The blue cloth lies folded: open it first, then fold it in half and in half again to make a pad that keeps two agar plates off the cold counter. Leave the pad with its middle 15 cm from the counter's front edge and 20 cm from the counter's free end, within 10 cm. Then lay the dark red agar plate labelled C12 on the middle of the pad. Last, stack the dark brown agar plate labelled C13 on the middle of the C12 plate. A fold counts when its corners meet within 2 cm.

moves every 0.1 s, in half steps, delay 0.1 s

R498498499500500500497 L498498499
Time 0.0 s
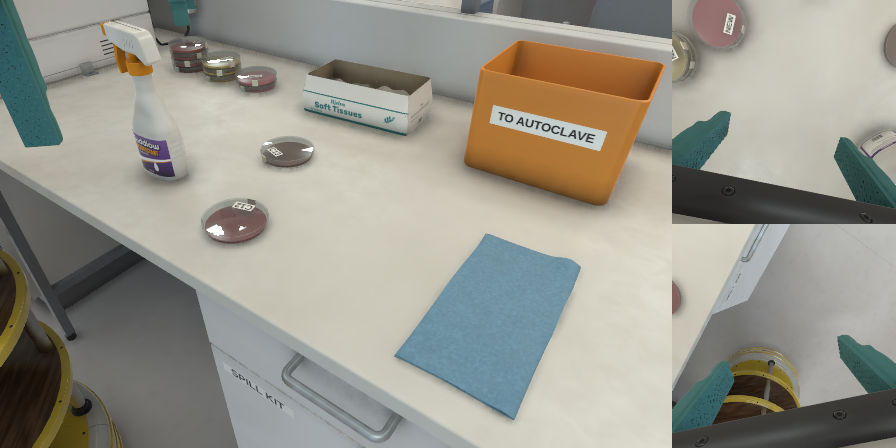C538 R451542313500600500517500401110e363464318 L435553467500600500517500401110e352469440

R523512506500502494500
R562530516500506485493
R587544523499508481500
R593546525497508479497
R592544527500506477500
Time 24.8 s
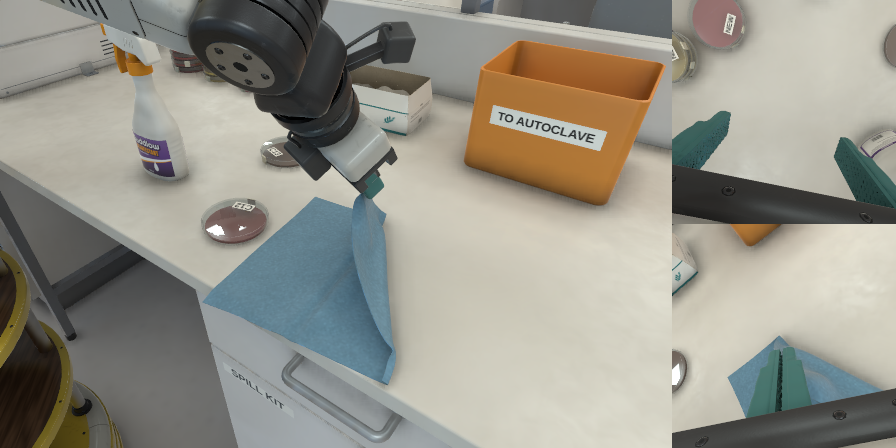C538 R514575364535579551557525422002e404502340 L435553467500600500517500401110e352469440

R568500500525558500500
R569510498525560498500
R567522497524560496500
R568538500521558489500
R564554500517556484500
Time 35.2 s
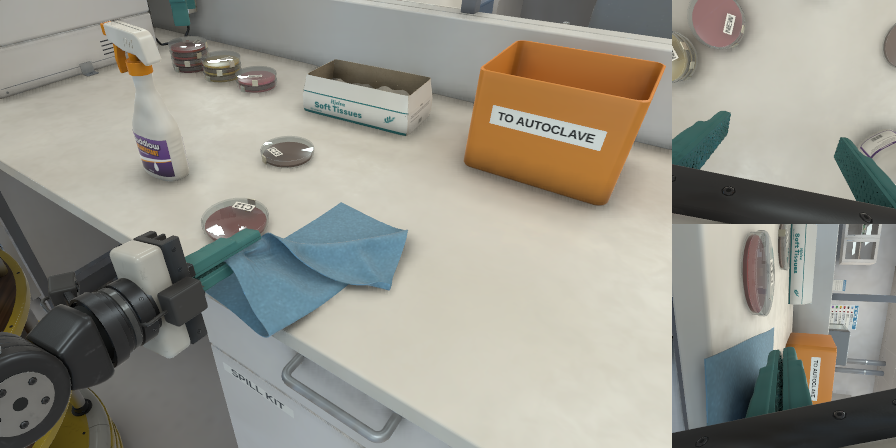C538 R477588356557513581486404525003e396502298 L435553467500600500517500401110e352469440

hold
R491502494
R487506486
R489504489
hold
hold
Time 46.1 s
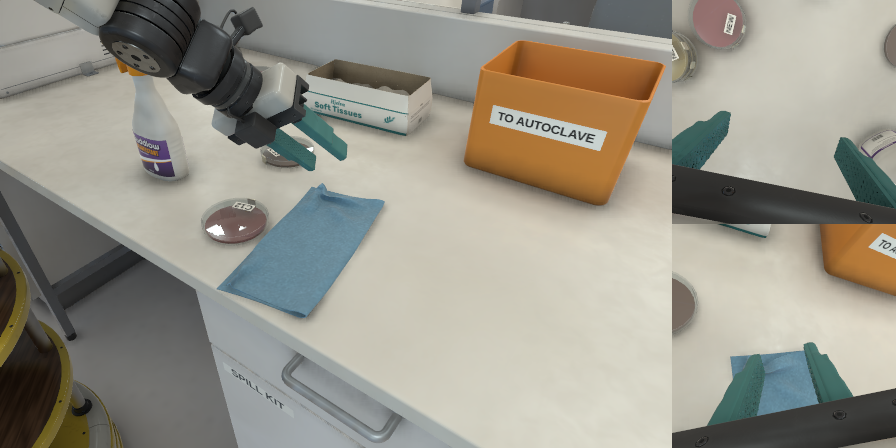C538 R499580389558573536580453463043e387482346 L435553467500600500517500401110e352469440

R486500434540514536500e520518439
R486498434536516536508e521520452
R488496443530514535500
R490498458522508527500
R495498480
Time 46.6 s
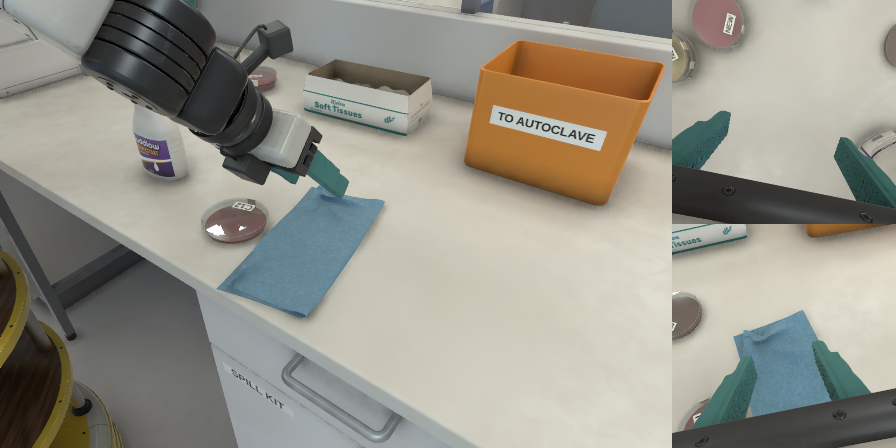C538 R496580374542575552583493444060e391484332 L435553467500600500517500401110e352469440

hold
R498498499500500500500
R498500499
R498492499
R498476499
R498474499
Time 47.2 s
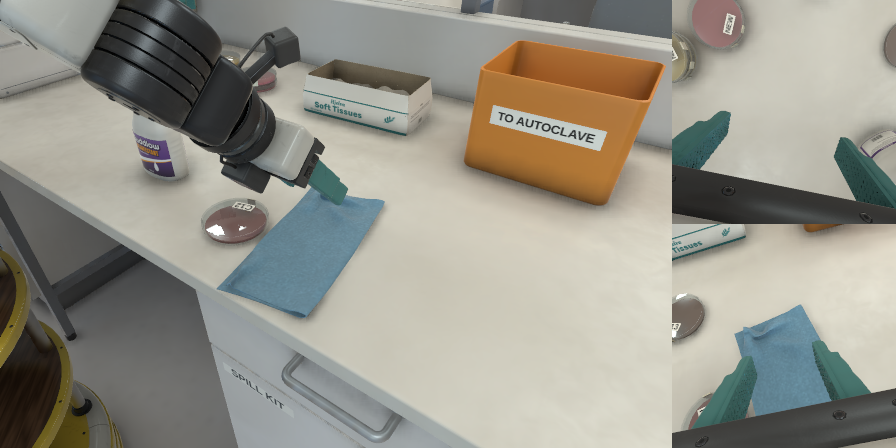C538 R496579371538574555582500443060e392485330 L435553467500600500517500401110e352469440

R498486499
R498496499
hold
hold
R498498501
R500494506501502498500
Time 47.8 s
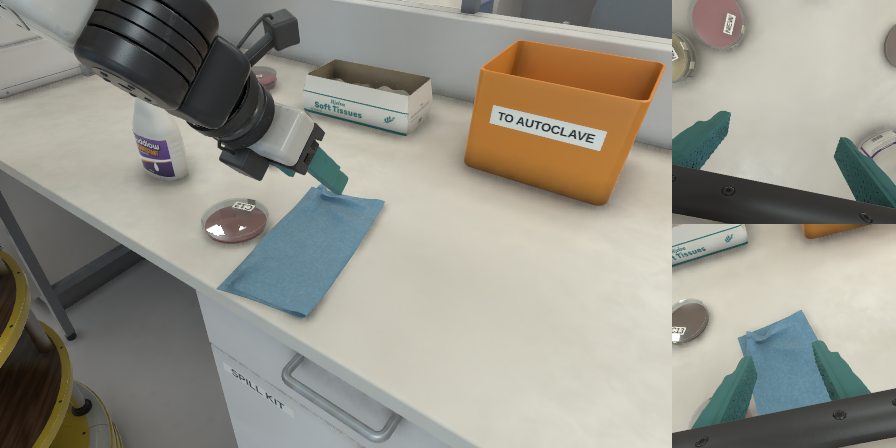C538 R496576371538574555582500443060e391484331 L435553467500600500517500401110e352469440

R506490516503502495500
R513486530506502491500
R520482541507502489500e507508519
R524474550509502488500e507508527
R528470559510504484500e507508527
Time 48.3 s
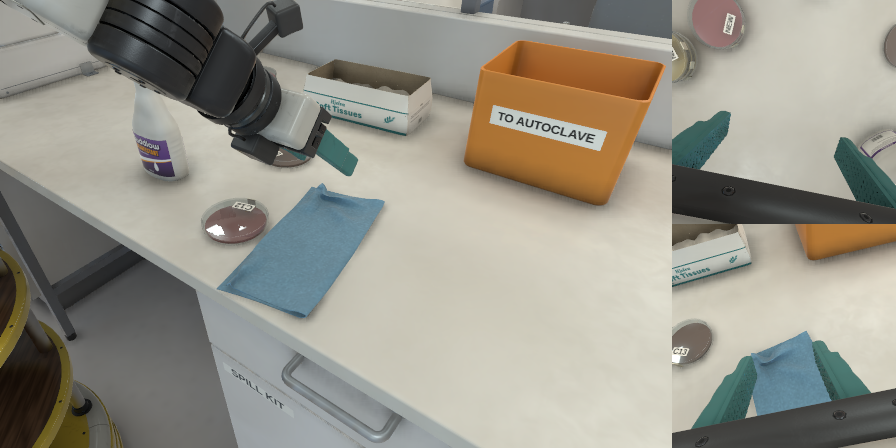C538 R500573379544569557581497441060e391484333 L435553467500600500517500401110e352469440

R529468563513508483500e505506528
R530466568513510483500e504508532
R531464570513512483500e505508536
R529464570511514482500e504508538
R525468569510516486500e501508542
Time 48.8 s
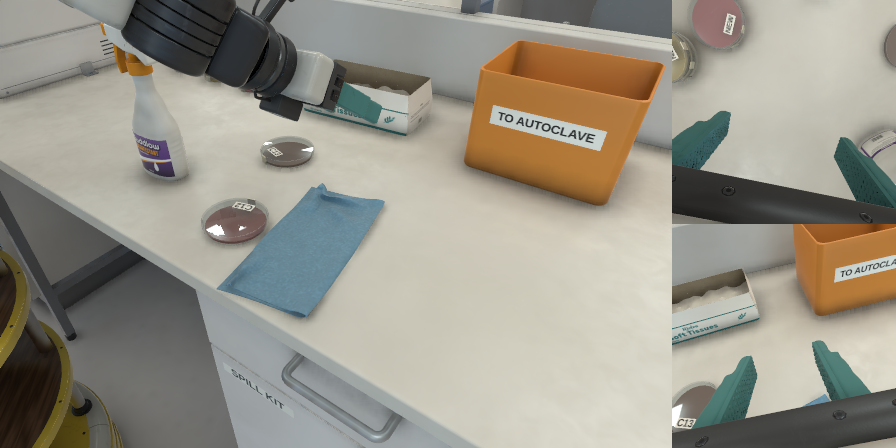C538 R509564397558555560575492434060e392485341 L435553467500600500517500401110e352469440

R519474567509518488500e501510544
R514482566508518492500e500510546
R506492564505520495500
R499500560504520499500
R491508551503522505500e493510548
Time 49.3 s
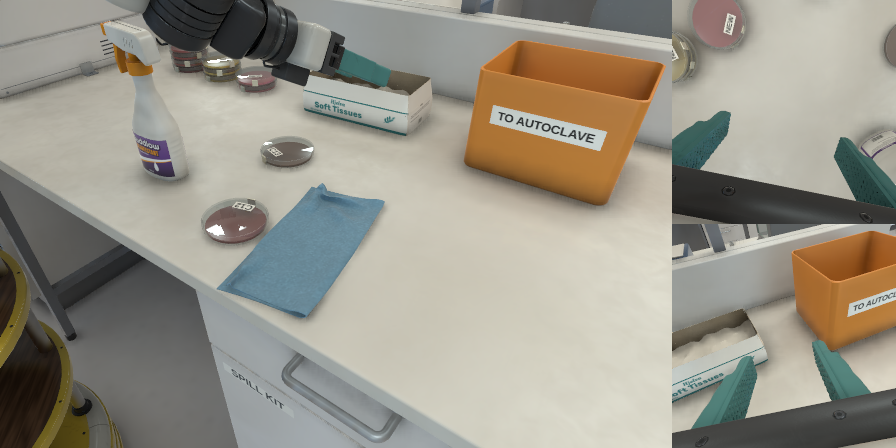C538 R513560414571546553563491423060e390486353 L435553467500600500517500401110e352469440

R491516535499524510500e495510544
R493524513498530516500e495512542
R498528483499536520500e497512536
R501532451497544528500e500514531
R500534423496548532500e504518526
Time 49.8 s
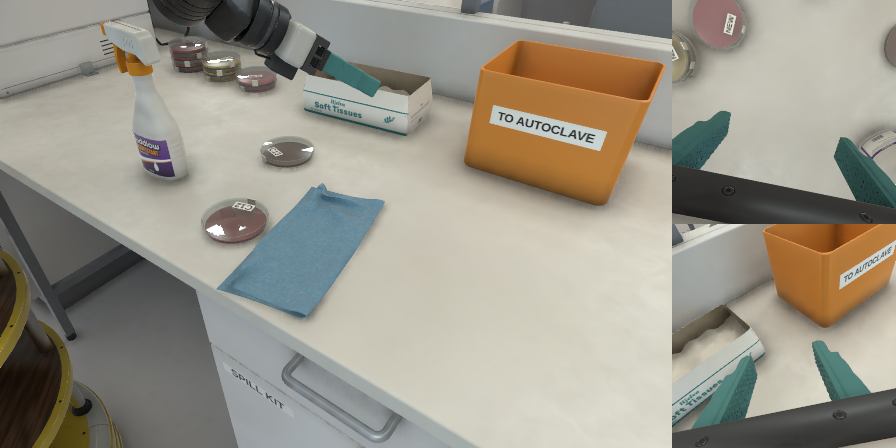C538 R512566419576557531539498408060e387488365 L435553468500600500517500401110e352469440

R494532414498548532500e507520520
R488528412498546531500e509522519
R481524423499542529500e510522517
R476516434499538527500e510522515
R473510445500532523500e511520513
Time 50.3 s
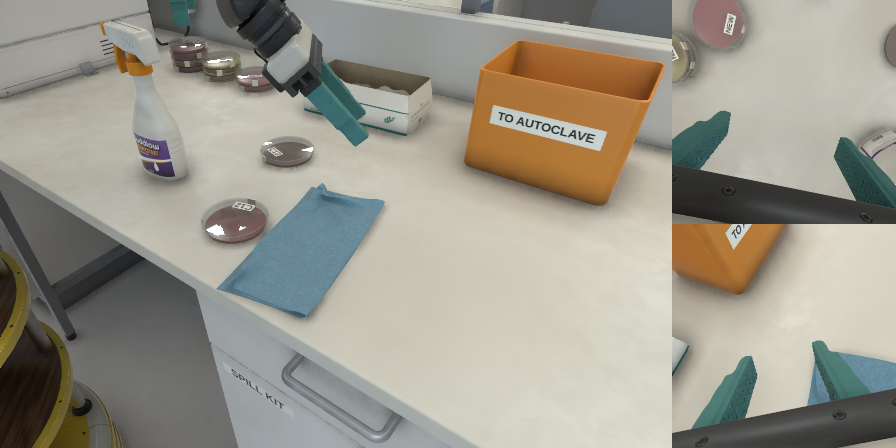C538 R509574398562578499497502400060e388491370 L435553468500600500517500401110e352469440

R471508459501526521500e509518513
R474506472502522517500
R478502480501518513500
R483500485499512510500
R488500491500506506500
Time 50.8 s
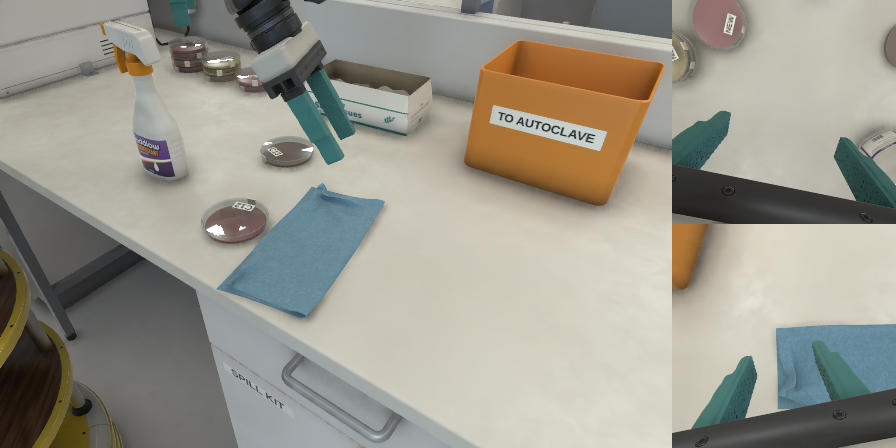C538 R504576390548587489477501403060e389494372 L435553467500600500517500401110e352469440

hold
R497498497
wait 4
R497498497
R497498495
hold
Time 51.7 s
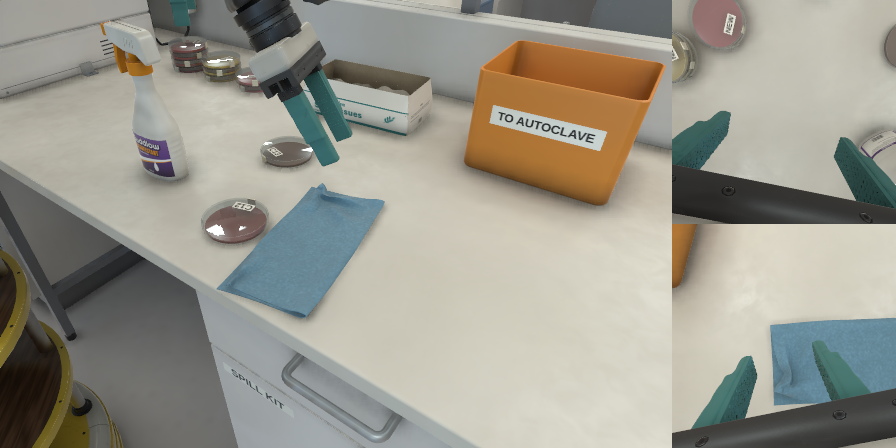C538 R502576389545588488474500403060e389494372 L435553467500600500517500401110e352469440

hold
hold
R498522499500500500475
R498548499500500500460e510526515
R499568498500500500460
R499574498501500498463
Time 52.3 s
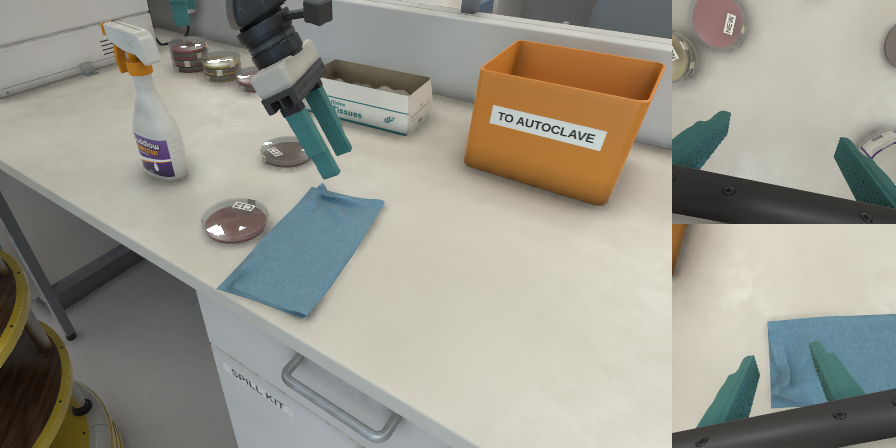C538 R502583389545588488474500403044e390496374 L435553467500600500517500401110e352469440

R499562498
R497544497
R497528497
R497520497
R498510499
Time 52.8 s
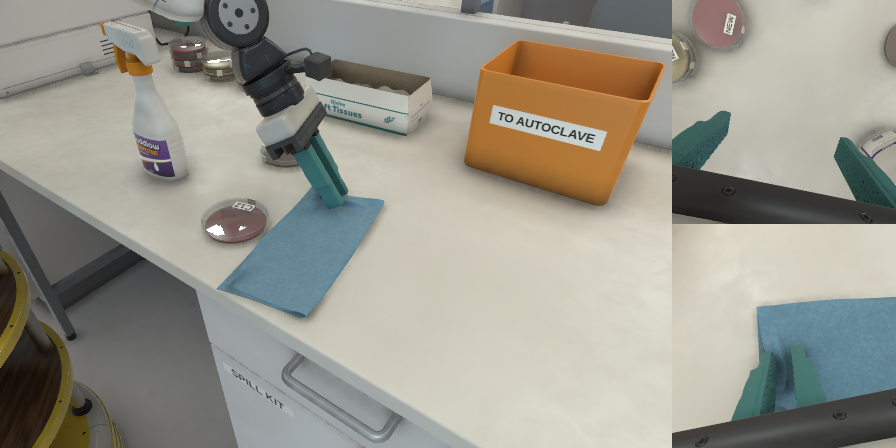C538 R502597389546588488474500403018e392501376 L435553467500600500517500401110e352469440

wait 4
R499498498500500500500
hold
hold
hold
R498500499500500500520
hold
hold
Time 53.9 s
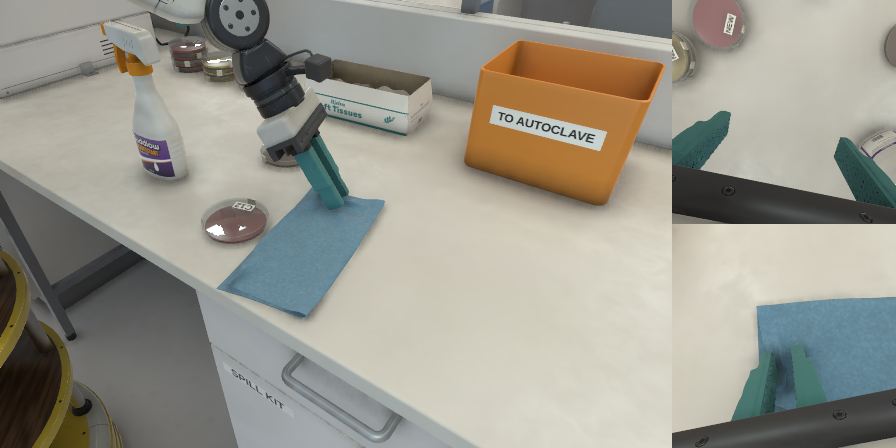C538 R503597389546588488474500403018e392502377 L435553467500600500517500401110e352469440

hold
hold
hold
hold
R497500497
hold
